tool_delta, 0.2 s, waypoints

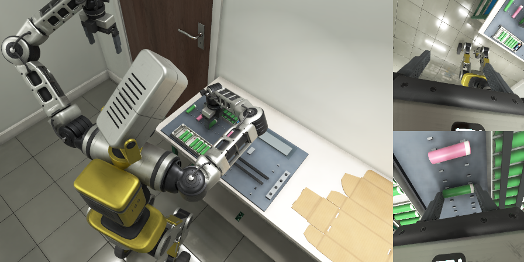R 92 1042 828, 0 100 0, 67 0 74, 64. L -324 628 854, 0 100 0, 90 0 -44, 110. Base. Camera 1076, 1 80 60, 100 -2 0

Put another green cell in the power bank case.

R501495477500500500490 L500500500 B500500500
